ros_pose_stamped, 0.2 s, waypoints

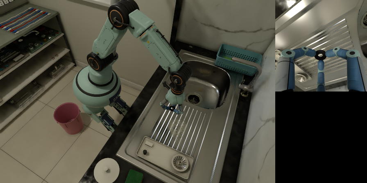R 450 -60 917, 0 -1 -100, 86 51 0, 27, tips 0 -24 132, 18 11 132, -18 10 132. Base. Camera 548 -624 1714, -31 56 -77, 88 47 -1
pose: {position: {x: 0.4496, y: -0.0605, z: 0.9174}, orientation: {x: 0.493, y: 0.870, z: -0.003, w: 0.001}}
gripper: {position: 0.0274}
thumb: {thumb_x: 0.0000, thumb_y: -0.0238, thumb_z: 0.1321}
index: {index_x: 0.0179, index_y: 0.0109, index_z: 0.1322}
middle: {middle_x: -0.0178, middle_y: 0.0098, middle_z: 0.1318}
base: {forward: 0.0000, left: 0.0000, turn_left: 0.000}

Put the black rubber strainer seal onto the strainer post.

pose: {position: {x: 0.4597, y: -0.0101, z: 0.9195}, orientation: {x: 0.488, y: 0.873, z: 0.001, w: 0.000}}
gripper: {position: 0.0131}
thumb: {thumb_x: 0.0000, thumb_y: -0.0198, thumb_z: 0.1301}
index: {index_x: 0.0140, index_y: 0.0070, index_z: 0.1293}
middle: {middle_x: -0.0153, middle_y: 0.0088, middle_z: 0.1303}
base: {forward: 0.0000, left: -0.0003, turn_left: 0.000}
